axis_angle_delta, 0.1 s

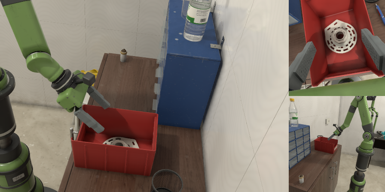R 386 -101 157, 68 0 -73, 0 -100 0, 88. Camera 495 -716 776, 0 76 -65, 99 8 10

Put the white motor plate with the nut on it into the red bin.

position: -0.7 0.1 2.0; rotation: -0.05 -1.00 0.00 1.8
